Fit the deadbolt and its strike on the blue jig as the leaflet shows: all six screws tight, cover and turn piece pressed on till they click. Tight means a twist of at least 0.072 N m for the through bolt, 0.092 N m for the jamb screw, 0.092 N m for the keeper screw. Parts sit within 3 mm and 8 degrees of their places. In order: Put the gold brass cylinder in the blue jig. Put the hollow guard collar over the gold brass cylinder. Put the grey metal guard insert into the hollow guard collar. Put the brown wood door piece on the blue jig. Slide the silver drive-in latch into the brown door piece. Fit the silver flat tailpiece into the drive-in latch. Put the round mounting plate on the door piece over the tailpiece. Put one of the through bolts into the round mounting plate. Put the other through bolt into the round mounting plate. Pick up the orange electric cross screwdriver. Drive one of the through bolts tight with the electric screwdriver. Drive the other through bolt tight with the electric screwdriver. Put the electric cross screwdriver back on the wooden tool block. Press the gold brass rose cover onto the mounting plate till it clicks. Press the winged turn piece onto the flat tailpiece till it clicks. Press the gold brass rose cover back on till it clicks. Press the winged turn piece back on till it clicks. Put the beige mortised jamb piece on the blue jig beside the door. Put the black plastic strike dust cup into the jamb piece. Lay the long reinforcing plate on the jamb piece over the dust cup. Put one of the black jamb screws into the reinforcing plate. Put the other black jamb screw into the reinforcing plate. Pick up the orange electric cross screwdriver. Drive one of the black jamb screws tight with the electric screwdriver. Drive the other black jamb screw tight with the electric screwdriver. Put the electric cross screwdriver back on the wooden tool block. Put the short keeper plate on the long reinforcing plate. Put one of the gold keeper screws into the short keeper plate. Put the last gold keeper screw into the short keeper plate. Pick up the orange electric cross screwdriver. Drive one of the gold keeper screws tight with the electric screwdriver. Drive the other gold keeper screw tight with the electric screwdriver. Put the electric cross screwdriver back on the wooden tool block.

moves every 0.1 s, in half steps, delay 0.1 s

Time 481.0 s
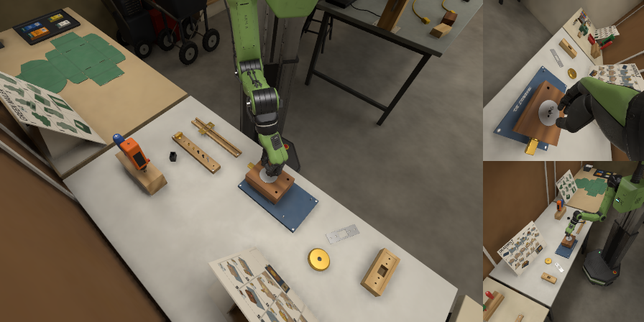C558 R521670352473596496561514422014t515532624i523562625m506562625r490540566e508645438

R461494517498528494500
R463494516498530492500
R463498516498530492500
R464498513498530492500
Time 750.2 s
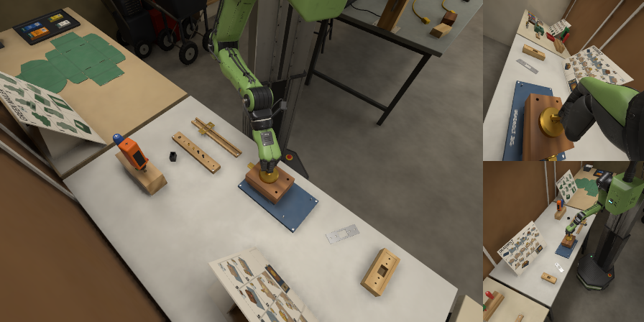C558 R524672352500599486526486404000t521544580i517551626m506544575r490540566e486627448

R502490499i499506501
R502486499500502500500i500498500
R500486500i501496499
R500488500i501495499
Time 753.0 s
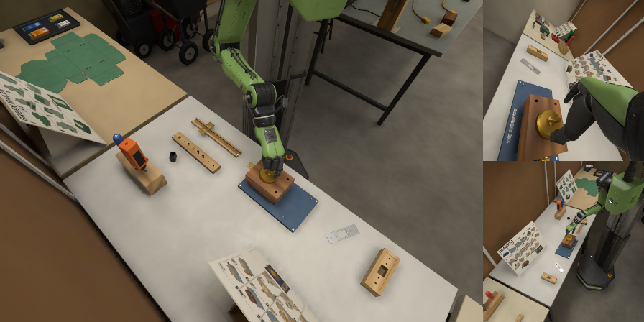C558 R525668351493599485535488407039t515509624i515583625m506544575r490540566e488628447

R503502501498486513500t500510500i500488500
R503502501498486513500t500509500i500488500
R503500501497486511500t500509500i500495500
R503502501497486511500t500503500i500496500
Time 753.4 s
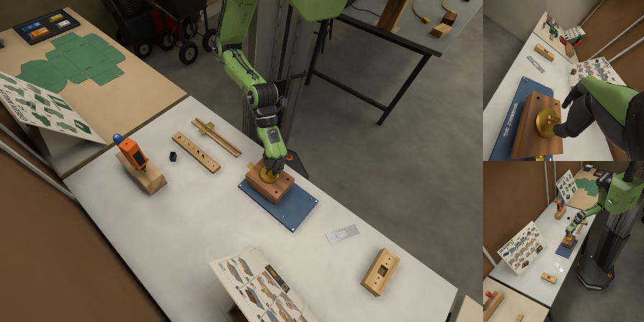C558 R525669351487598483544490411021t515521625i515570625m506543575r490540566e490628447

R503502501497488511500t500504500
R503502501497488511500t501506498i501492498m500500499r500501499
R503502501497486511500t500502500i500499500m500500499
R503502501495486512500t500507498i500493498m500500499
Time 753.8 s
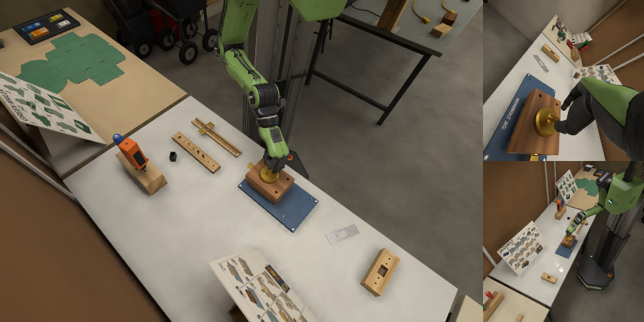C558 R525669351480596479554493416010t516529624i516564625m506543574r490540566e492629448

R503502501495486510500t499498501i499503501m500500501
R503504501495486510500m500500501r500500501
R503504501495486510500
R501504502495488510500t500499500
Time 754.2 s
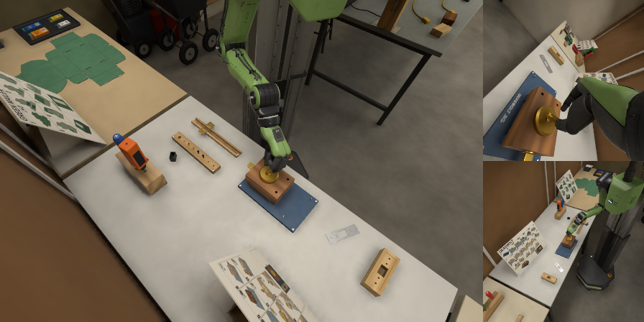C558 R525669351475593473563494422012t515528624i515566625m506543574r490541566e493628449

R501504502495488510500
R501506502496490508500
R501508502498492507500
R501512502
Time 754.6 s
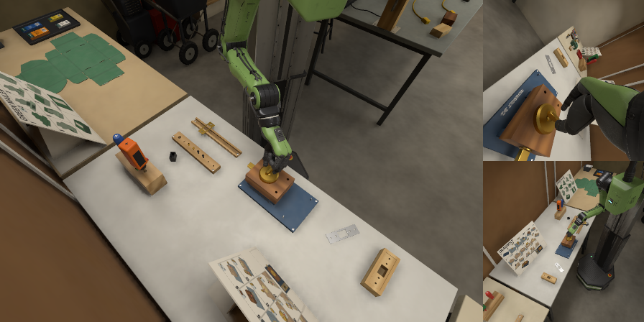C558 R525670351472590468569496428012t515528624i515566625m506543574r490541566e494628450

R503516501498498501500
R503518501498498501500
R500516500
R500510500
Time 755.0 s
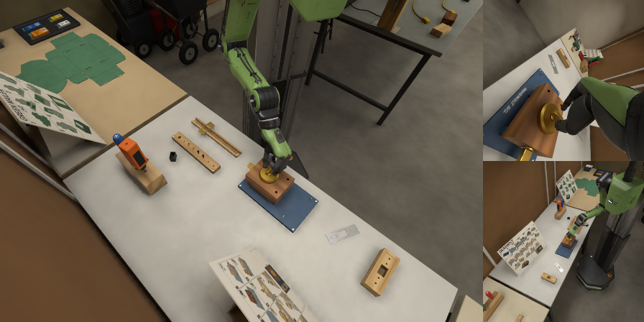C558 R525674351471590466571496429012t515528624i515566625m506543574r490541566e494628451

hold
hold
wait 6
Rt500505500i500495500
hold
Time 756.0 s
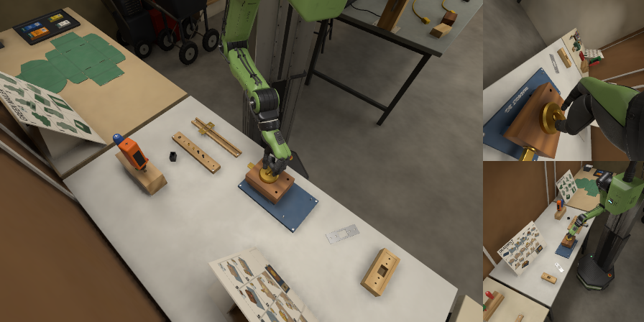C558 R525674351471590466571496429012t515528624i515566625m506543574r490541566e494628451

Rt500505500i500494500
Rt500504500i501494500
Rt500504500i501494500
Rt500504500i501494500
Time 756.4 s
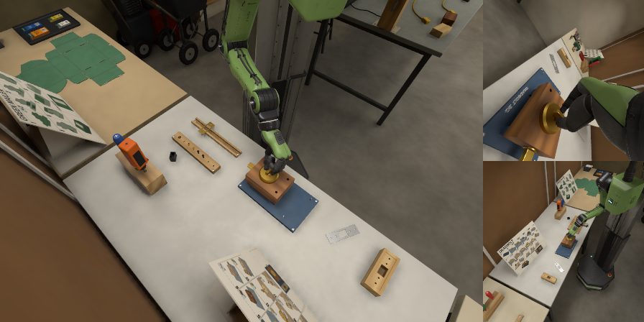C558 R525674351471590466571496429001t515534624i516558626m506543574r490541566e494628451

Rt500504500i501494500
Rt500501500
Rt501505498i501494497m500500498r500500498
Rt501506498i501494497m500500497r500500497
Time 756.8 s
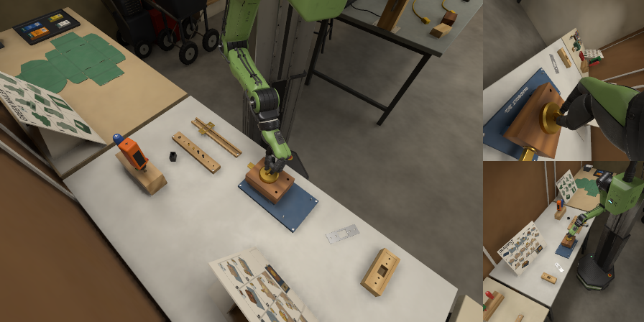C558 R525674351471590466571496429000t515535625i517554626m506543574r490541566e494628451

Rt501509497i501492497m500500497
Rt500509498m500500497r500500497
Rt500508498m500500497r500500497
R500500500m500500497
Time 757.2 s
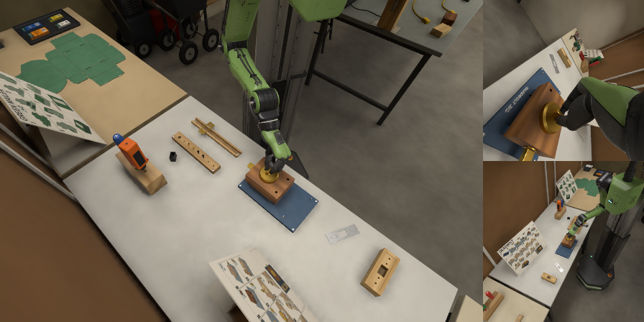C558 R525674351471590466571496429000t515536624i516555626m506543570r490541562e494628451

Rm500500497r500501497
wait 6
R500498500
R500496500
R500494500
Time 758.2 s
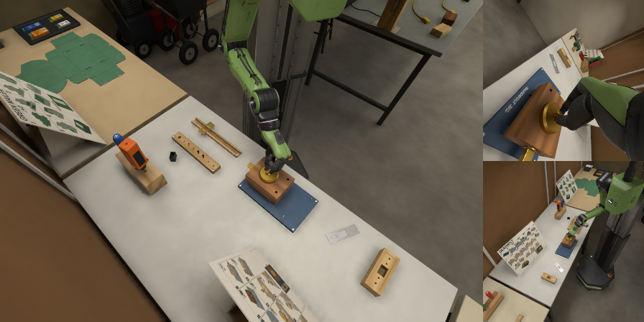C558 R525674351471590466571496429000t515536624i516555626m506543567r490542559e494628451

R500494500
R500494500
hold
hold
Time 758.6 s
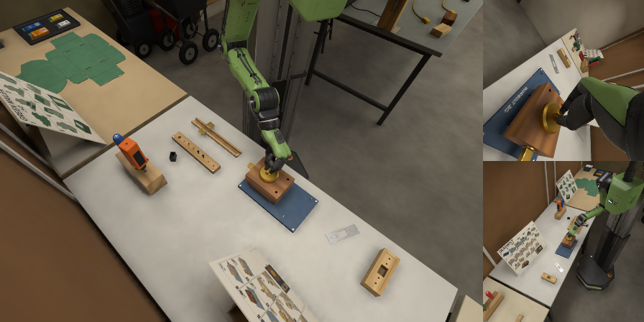C558 R525673351471590466571496429000t515536624i516555626m506543567r490542559e494628451

hold
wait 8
R502496499
R502494499
R500492500
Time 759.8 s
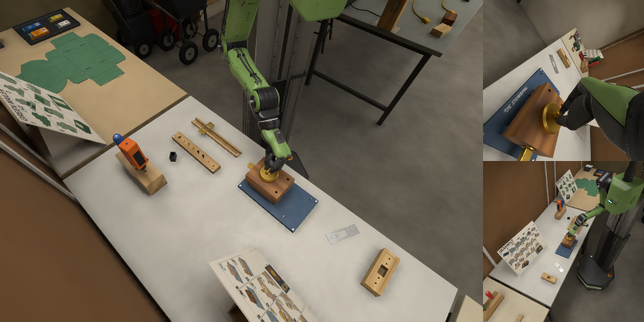C558 R525673351471590466571496429000t515536624i516555626m506543567r490542559e494628451

R500492500
R500490500
R500490500
R500492500
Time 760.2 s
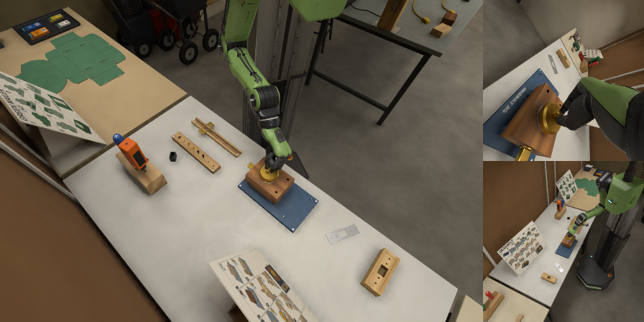C558 R525671351471590466570496429000t515536624i516555626m506543567r490542559e494628450

R500492500
R500492500
R500492500
hold
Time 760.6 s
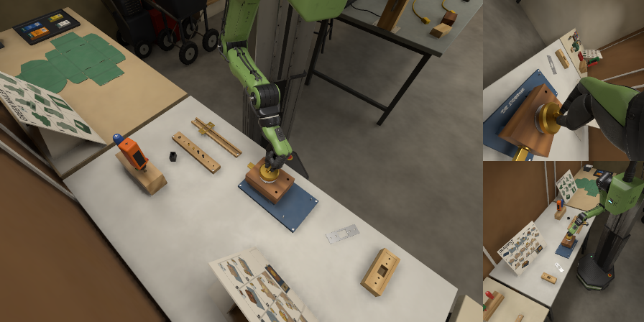C558 R525670351471590466570496429000t515536624i516555626m506543567r490542559e494628450

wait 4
R500498500
hold
hold
Rt502508498m500501499
R500500500
R500502500
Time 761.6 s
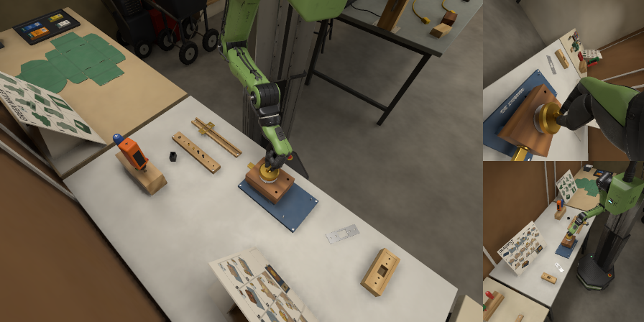C558 R525669351471590466570496429000t515536625i516555626m506544566r490542559e494628450

R500504500502502499500
R500506500
R500506500
R500506500
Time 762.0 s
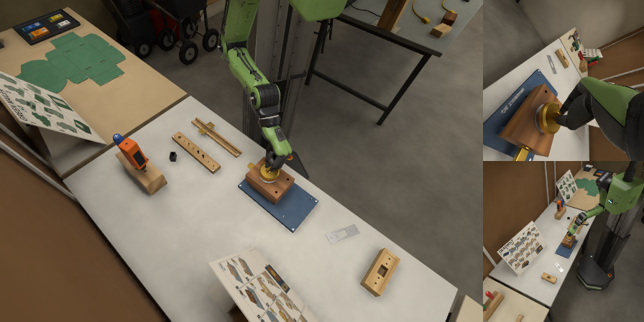C558 R525670351471590467570497429000t516536625i516555626m506545566r490542559e494628450

R500506500502502499500
R500506500
R502504499
R503504501
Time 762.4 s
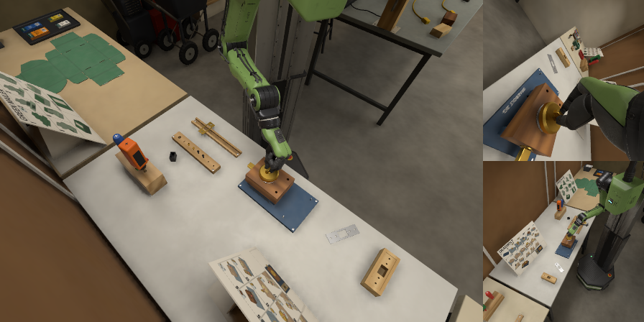C558 R525672351471590468569497428000t516536625i516555626m506545566r490542559e494628450

R501504502
hold
hold
hold
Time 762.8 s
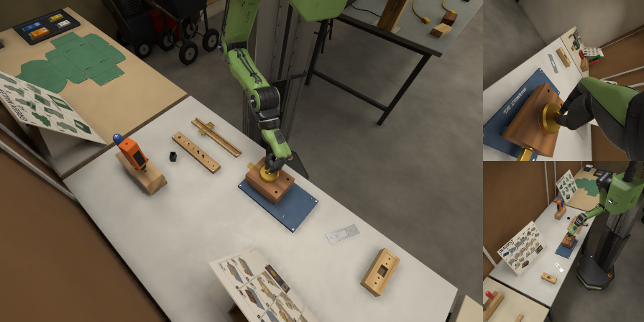C558 R525673351471590468569497428000t516536625i516555626m506545566r490542559e494628450

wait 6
Rt500508498
R502500499
hold
R502502499
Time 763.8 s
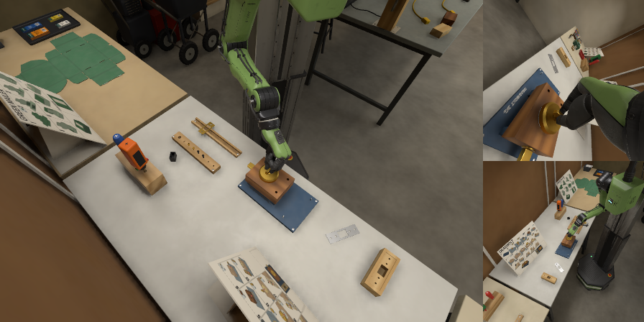C558 R525673351471590468569497428000t515536625i516555626m506545566r490542559e494628450

R501502502
R501502502
R501504502
hold
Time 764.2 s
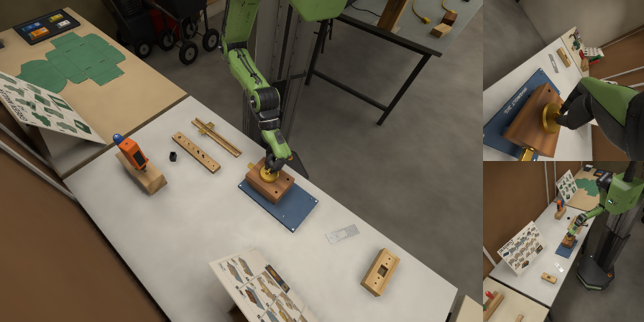C558 R525673351471590468569497428000t515536625i516555626m506545566r490542559e494628450

R502502499
R501502497
hold
R500502500
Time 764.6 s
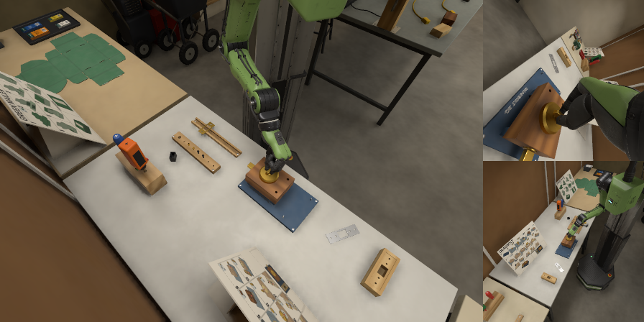C558 R525674351471590468569497428000t515536625i516554626m506544566r490542559e494628450

hold
R500502500500500500500
hold
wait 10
R501502502
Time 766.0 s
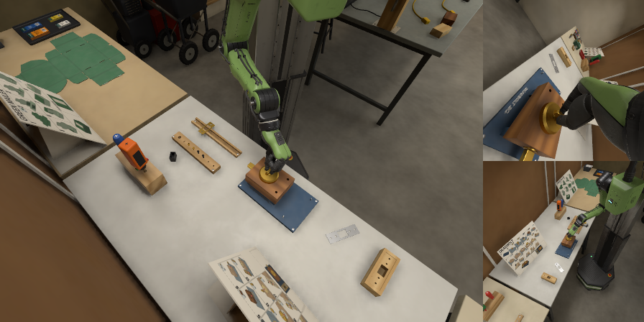C558 R525674351471590468569497428000t515536625i516555626m506544566r490542559e494628450

hold
hold
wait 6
Rt501504499i501496499
Rt500501500i500499500
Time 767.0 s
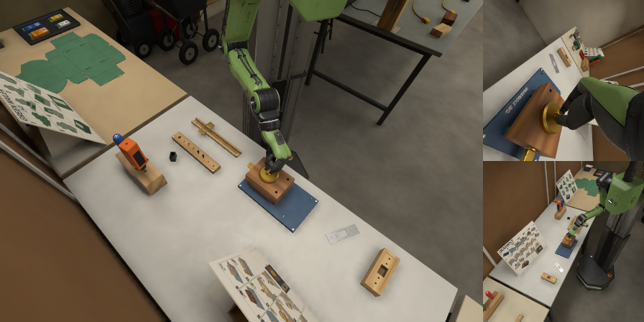C558 R525674351471590468569497428000t515536625i516555626m506544566r490542559e494628450

Rt500499500i500501500
Rt500497500i500502500
Rt500496500i499503500
Rt501493500i499508499m500500502r500500501
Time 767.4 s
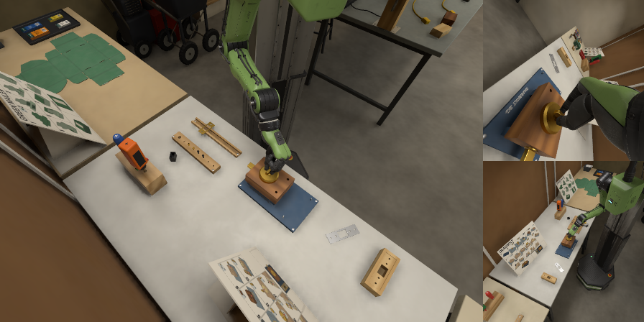C558 R525674351471590468569497428002t514534625i516557626m506544566r490542559e494628450

Rt501490500i499513499r500499504
R502500499t500493499i499511499m500500502r500499505
Rm500500502r500499505
Rt500499500m500500502
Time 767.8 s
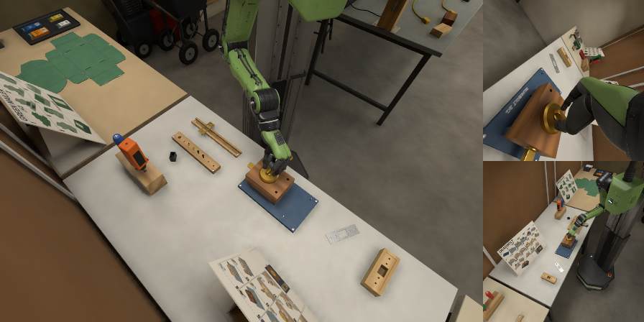C558 R525675351471590468569497428016t515525625i515568625m506544568r490541562e494628450

Rm500500502
Rm500500502r500500501
Ri500499500m500500502
Rm500500502
Rm500500502
Rm500500502
hold
Rm500500501
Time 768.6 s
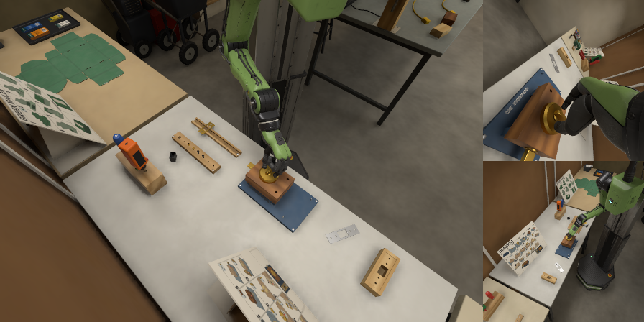C558 R525675351471590468569497428017t515524625i515569625m506544573r490540566e495628450

R497500499501504497500
R497500499503506495500m500500501
R497498499505510494500
R499498498506510494500
R499500498506512492500
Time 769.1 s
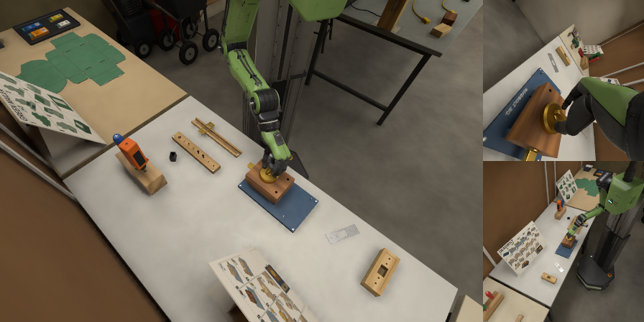C558 R525674351473592472566496425017t515524625i515569625m507544574r490540566e494629449

R499500498508512491500
R497500499506512492500
R497500499506512492500
R497502499506512492500
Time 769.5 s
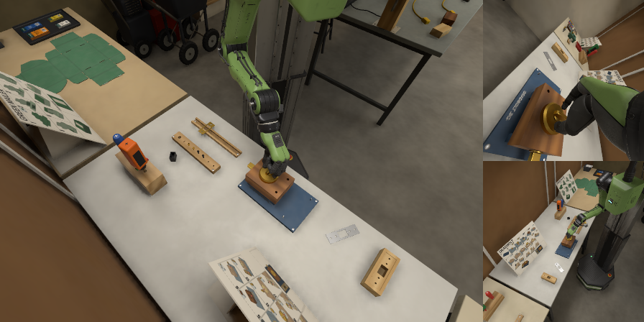C558 R525675351476595478559496419017t515524625i515569625m507544574r490540566e493629447

R499500498506514492500
R499500498506514492500
R497500499506512492500
R498502501504512492500
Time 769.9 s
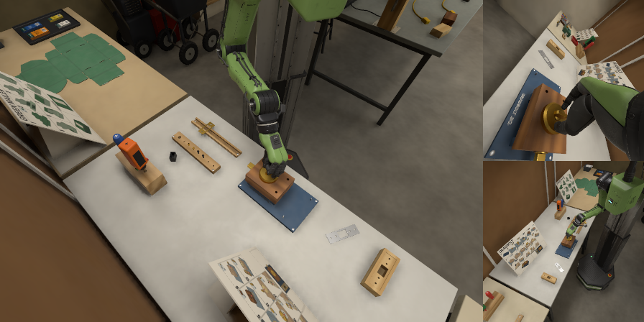C558 R525675351480597485550497414017t515524625i515569625m507544574r490540566e493629445

R498500501503512491500
R499500498503514491500
R499500498504514492500
R499500498504512492500
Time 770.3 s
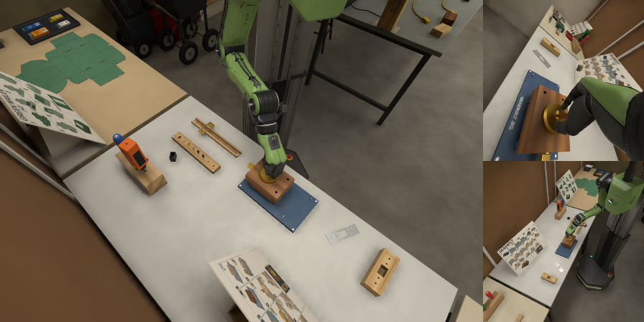C558 R525675351485598489543496410017t515524625i515569625m507544574r490540566e492629445

R497500499504512492500
R497500499503514491500
R500500500503514491500
R500500500503512491500
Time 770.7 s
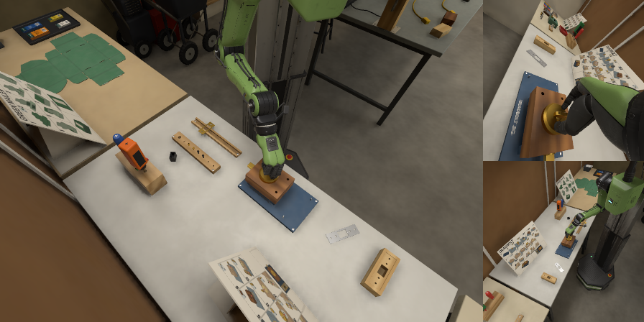C558 R524675351491599493533496406017t515524625i515569625m507544574r490540566e491629444

R499500498503512491500
R499502498503512491500
R500502500502512493500
R498502501502508493500
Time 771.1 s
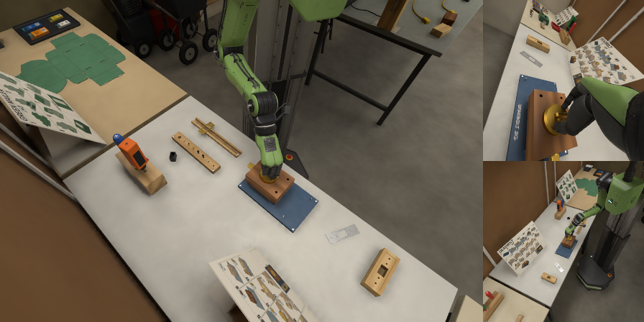C558 R525675351496600495525497403017t515524625i515569625m507544574r490540566e490629444

R498500501501506496500
R500500500
hold
hold
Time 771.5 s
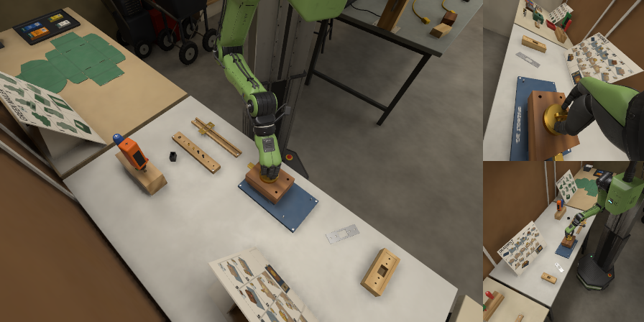C558 R525676351499600496520497402017t515524625i515569625m507544574r490540566e490629444

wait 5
R500502500
R500504500
R500504500
R500504500
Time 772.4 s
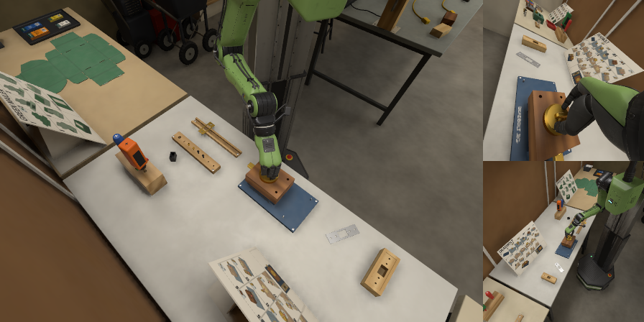C558 R525676351499600496521497402017t515524625i515569625m507544574r490540566e490629444

R500506500
R499508498
Rt501500499
R497510499
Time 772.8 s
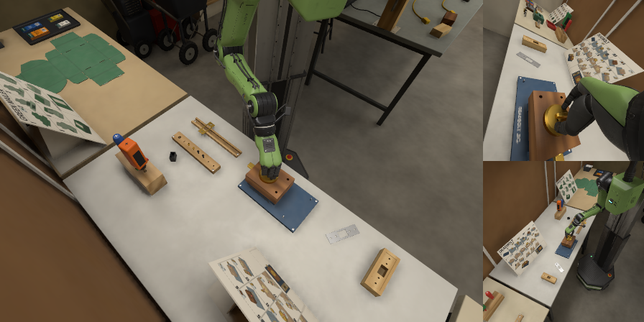C558 R525676351499600496521497402018t514524624i515569625m507544574r490540566e490629443

R497512499
R497514499
R497514499t502501501
R497516499
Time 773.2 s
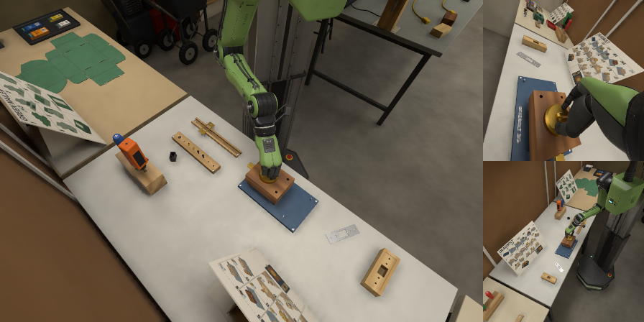C558 R525676351499600496521497402018t513524623i515569625m507544574r490540566e491629443

R497518499t503501501
R495520497t504501501
hold
Rt505501501
Rt506501501
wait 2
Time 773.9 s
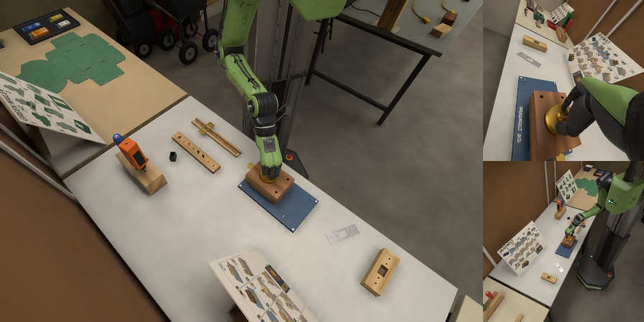C558 R525676351499600497521497402017t513524624i515569625m507544574r490540566e491630443

Rt507501501
hold
Rt508501501
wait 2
R495522497t509501501
R495524497
R493526498
Rt510501501
R492528496
R492528496
R491530497t511501501
hold
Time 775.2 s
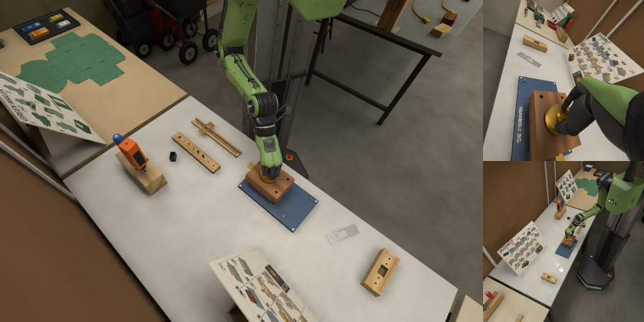C558 R525676351499600497521497402017t514525625i515569625m507544574r490540566e491630443

hold
Rt511501501
hold
hold
Rt512501500
hold
hold
Rt512500500
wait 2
R493526498t512500501
R493524498
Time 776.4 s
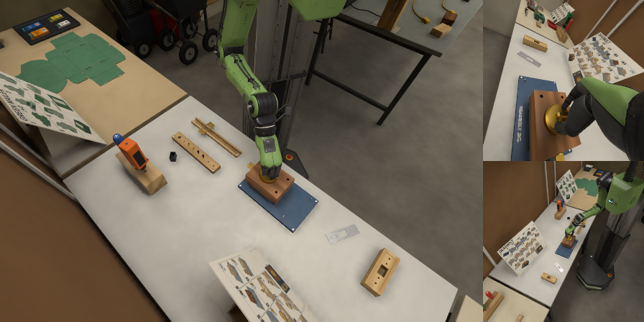C558 R525676351499600497521497402017t514525624i515569625m507544574r490540566e491630443

R493518498t513500501
R492514496
R494512495
R497508497t512499501
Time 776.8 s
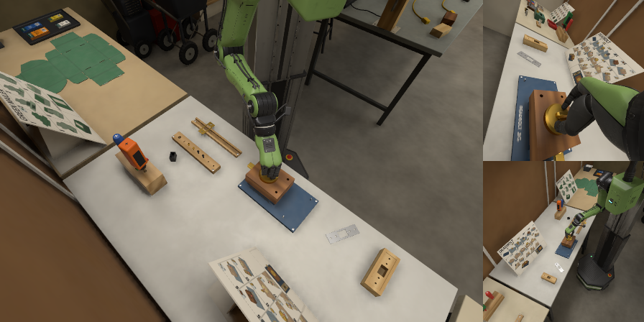C558 R525676351498600497521497402016t516525624i515569625m507544574r490540566e491630443

R499506498t511499501
R499502498
R497500499t505499500
R497498497t503499500
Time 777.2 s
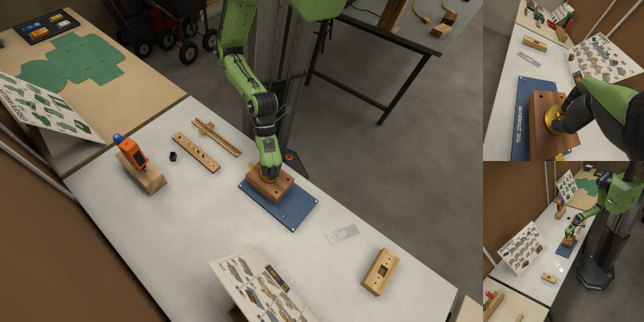C558 R525676351499600497521497402017t523525625i515569625m507544574r490540566e491630443

R497498499t498499500
R497498499t493500500
Rt491500499
Rt493500499
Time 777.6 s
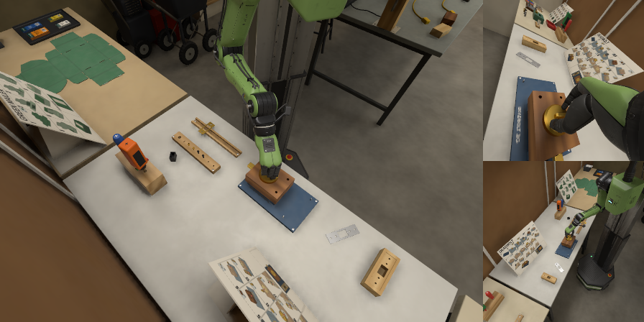C558 R525675351499600496520497402017t521524625i515569625m507544574r490540566e490629443

Rt496500499
Rt498500500
hold
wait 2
R500500500501498502500
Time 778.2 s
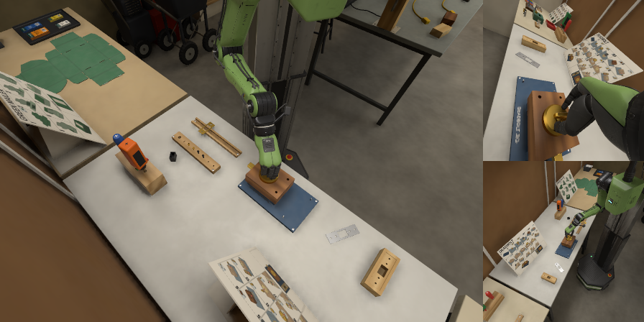C558 R524675351499600496520497402017t515524624i515569625m507544574r490540566e490629444

R502500499499494504500
R502498499497492505500
R502498499498488507500
R501498502497488509500
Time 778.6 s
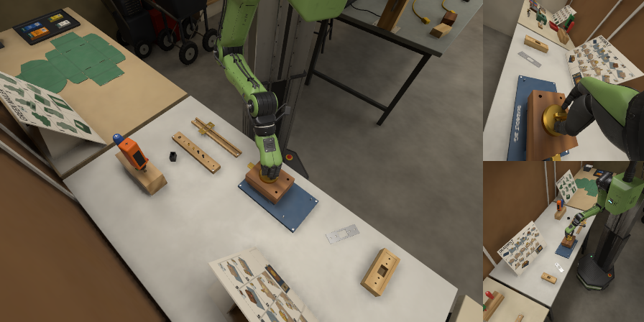C558 R524675351496600495525496403017t515524624i515569625m507544574r490540566e490629443

R503500501497486509500
R503500501497486509500
R502500499499488509500
R502500499496488508500
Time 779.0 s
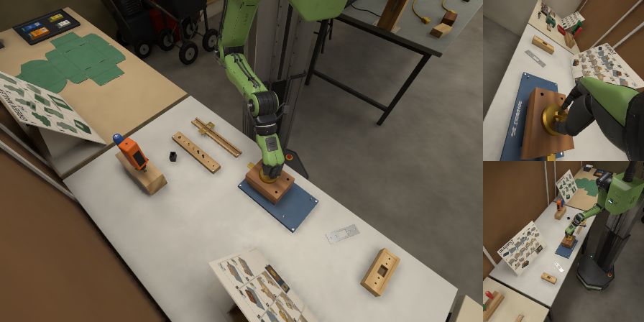C558 R524675351489599492535497407017t515524624i515569625m507544574r490540566e491630444

R503500501496488508500
R503500503497486509500
R503500501497486509500
R501500502496488508500
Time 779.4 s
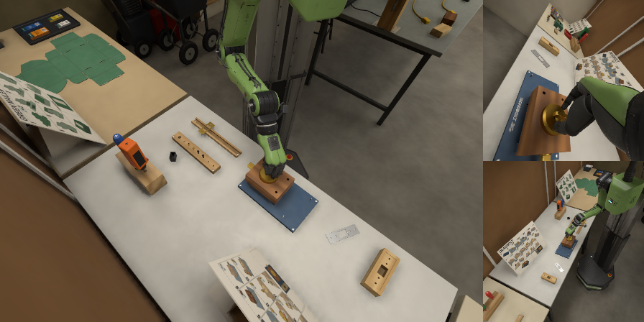C558 R525675351484598488545497411017t515524624i515569625m507544574r490540566e492630445

R501500502496488508500
R501500502494488508500
R503500501494486508500
R503500501494488508500
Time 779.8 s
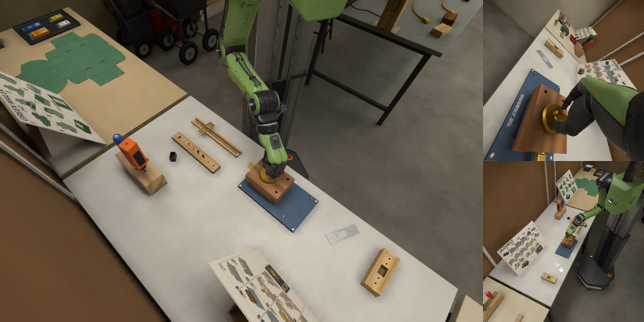C558 R524675351480597484551496414017t515524624i515569625m507544574r490540566e492629446

R503500501494488508500
R501500504494488508500
R501500504494488508500
R503500501494488508500
